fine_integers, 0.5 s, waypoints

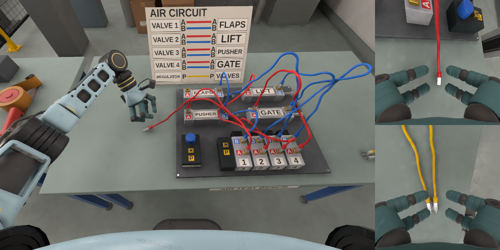R 361 -683 860, 0 -9 -100, -100 -6 1, 26, tips 19 -21 110, 19 21 109, -19 21 109, -19 -21 109. L 497 134 874, -39 -44 -81, -92 11 38, 26, tips 19 21 109, 19 -21 109, -19 -21 109, -19 21 109. Base. Head 0 57. Camera 124 -2 1411, 54 0 -84, 0 -100 0
36072,-68299,85953,22364,-21079,896,2611,1859,-2138,10952,1857,2093,10941,-1857,2122,10881,-1857,-2102,10909,49693,13357,87415,17604,-17931,584,2606,1857,2084,10872,1857,-2142,10895,-1857,-2117,10879,-1857,2135,10884,0,0,0,0,9967

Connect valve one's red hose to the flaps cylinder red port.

36027,-68274,85831,22361,-21080,879,2604,1858,-2133,10947,1857,2095,10935,-1857,2184,10920,-1857,-2086,10899,47447,11541,83654,17540,-17897,641,2640,1857,2038,10862,1857,-2185,10874,-1857,-2189,10856,-1857,2190,10882,6,-15,-1,-22,9956
